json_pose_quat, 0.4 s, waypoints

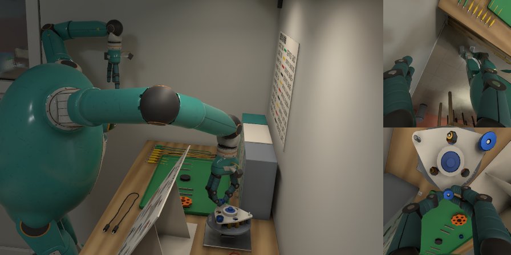R 452 -380 99, 0 0 -100, -99 -17 0, 12, tips 0 -14 145, 12 15 147, -12 14 146. L 253 375 299, 0 0 -100, 0 -100 0, 126, tips 0 75 145, 12 -74 147, -12 -74 147. Base. Camera -59 -1386 691, 35 88 -31, 94 -34 7
{"right": {"position": [0.452, -0.380, 0.099], "rotation": [0.000, 0.765, -0.644, 0.000], "gripper": 0.012, "thumb": [0.000, -0.014, 0.145], "index": [0.012, 0.015, 0.147], "middle": [-0.012, 0.014, 0.146]}, "left": {"position": [0.253, 0.375, 0.299], "rotation": [0.001, -1.000, 0.000, -0.001], "gripper": 0.126, "thumb": [0.000, 0.075, 0.145], "index": [0.012, -0.074, 0.147], "middle": [-0.012, -0.074, 0.147]}, "base": [0.000, 0.000, 0.000]}

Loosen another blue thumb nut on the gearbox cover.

{"right": {"position": [0.451, -0.378, 0.099], "rotation": [0.001, 0.971, -0.238, 0.000], "gripper": 0.000, "thumb": [0.000, -0.006, 0.141], "index": [0.012, 0.006, 0.144], "middle": [-0.012, 0.007, 0.143]}, "left": {"position": [0.253, 0.376, 0.299]}}
